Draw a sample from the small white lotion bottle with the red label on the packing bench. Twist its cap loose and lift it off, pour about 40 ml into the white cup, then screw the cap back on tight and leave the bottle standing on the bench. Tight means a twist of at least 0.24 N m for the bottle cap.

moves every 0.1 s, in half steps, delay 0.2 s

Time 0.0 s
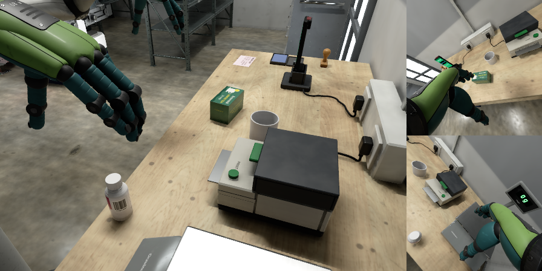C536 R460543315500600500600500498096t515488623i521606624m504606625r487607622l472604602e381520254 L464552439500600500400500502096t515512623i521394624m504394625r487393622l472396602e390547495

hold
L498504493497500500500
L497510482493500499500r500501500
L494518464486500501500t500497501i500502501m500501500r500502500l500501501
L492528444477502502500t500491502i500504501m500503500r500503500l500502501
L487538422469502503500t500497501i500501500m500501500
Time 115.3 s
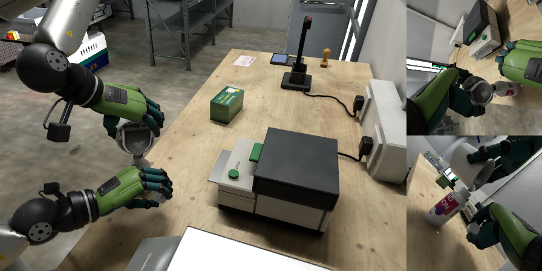C536 R470611347564572526552434554022t516528624i522565625m504565625r488560621l473562609e361603269 L457586369494591542401500484070t515492625i521408626m504408626r488409621l473407608e437508424

L498496506487500497500r500504500
L498496512477500496500
L498496514470500496500e488504568
L499498517465500495500
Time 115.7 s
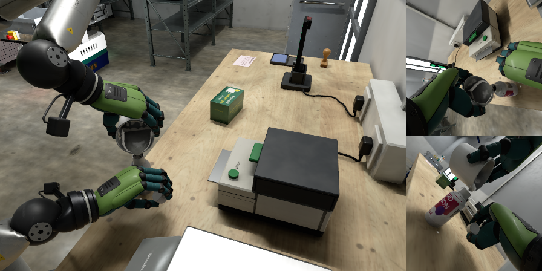C536 R470611347564572526552434554022t516528624i522565625m504565625r488560621l473562609e361603269 L457586370495594535401501484070t515492625i521408626m504408626r488410622l473407608e436509431

L496498517461500494500
L496498520455500494500
L496500523451500493500
L497502526450500492500e451546608
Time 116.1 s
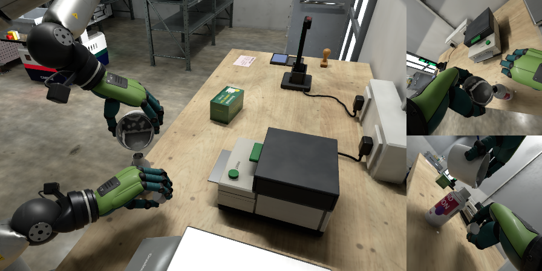C536 R470611347564572526552434554022t516528624i522565625m504565625r488560621l473562609e361603269 L457586372499600507401501484070t515492625i521408626m504408626r488410622l473407608e431513451

L497504526450500492500
L494504526448500490500
L494504529447498492500
L497502531447498492500
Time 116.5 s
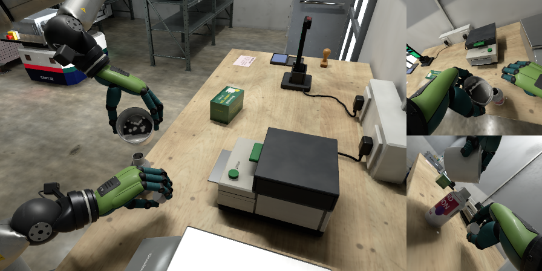C536 R470611347564572526552434554022t516528624i522565625m504565625r488560621l473562609e361603269 L456586376506595469401501484070t515492625i521408626m504408626r488410622l473407608e418526474

L506502534449494489500
L516502540453486487500
L529500543458478488500
L538500548459470489500
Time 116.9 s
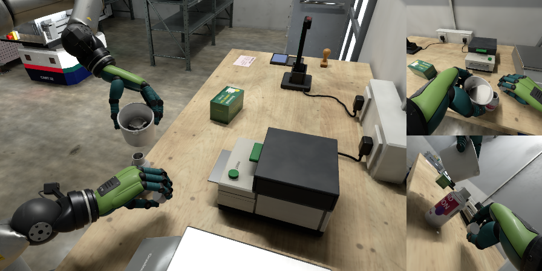C536 R470611347564572526552434554022t516528624i522565625m504565625r488560621l473562609e361603269 L457586382514576436402502480070t515492625i521408626m504408626r488410622l473407608e399538490

R501494498499498502500 L547500550465464489500
R500484497496494502500 L555498546472462490500
R498470493492486506500 L571498543481458492500
R496452489485478511500 L586498541491454495500
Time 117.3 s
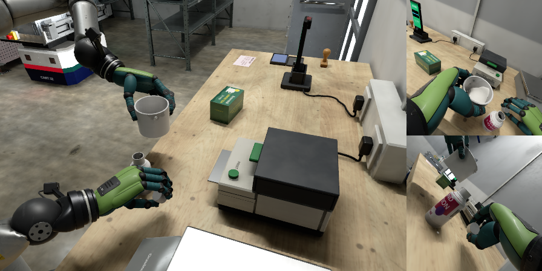C536 R470610347564573526552435555022t516528624i522565625m504565625r488560621l473562609e363600267 L467585392537554424410501457070t515492625i521408626m504408626r488410622l473407608e394541493

R498444483483474514500t502530488i498477491m502492497 L590498536497452497500
R496448483484472516500t503534485i498475490m501490497 L582498530500456500500
R494450482483472514500t504538482i499473489m501489496e545352462 L581498528502458501500
R491454482480472517500t505540481e528400485 L586498528500456500500e561516452
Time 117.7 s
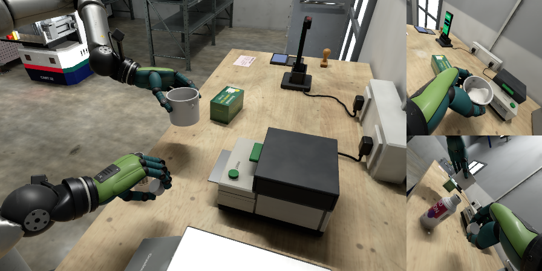C536 R469601345553580528546445570022t515528624i520565625m505566625r488560621l473562609e375572253 L485584402562547437429501430070t515492625i521408626m504408626r488410622l473407608e406540486

R482458487479468519500t504537483i502475490 L591498529500454500500e560534446
R478458492476462519500t504538482 L595504527502452501500e564536436
R478460492476462519500t504540480i503474489m501488495 L598504520500454500500
R478462492478462520500i502473489 L596504513500458500500e562530419
